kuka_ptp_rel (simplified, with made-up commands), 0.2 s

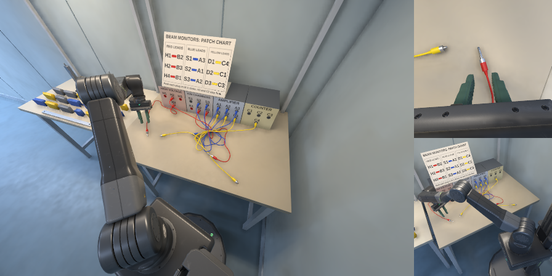R joints 36 69 36 6 98 -166, 543 -409 917, -26 31 -91, 77 63 -1, 30. Torso joints 494. Base. Head -57 50. Camera -126 -67 1532, 34 -54 -77, -84 -54 0

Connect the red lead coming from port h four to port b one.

PTP_REL {A1 -0.34, A2 0.08, A3 1.14, A4 0.09, A5 -1.60, A6 -0.35}
